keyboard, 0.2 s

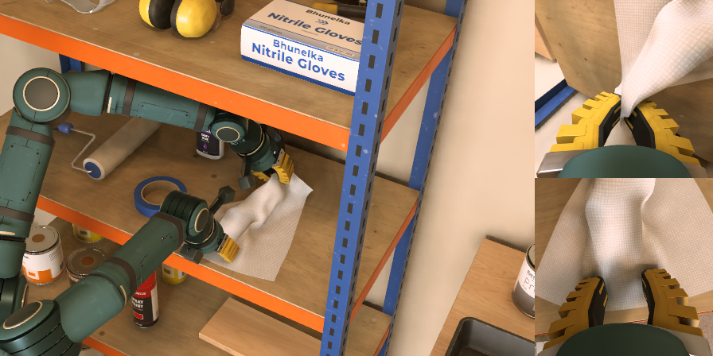R -58 1040 1065, 26 85 46, 87 0 -50, 41. L 64 964 1203, 52 83 21, -80 40 45, 4. Camera 2006, 3 63 78, 100 -4 0

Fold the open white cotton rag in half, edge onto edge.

R> a1 s1 x7
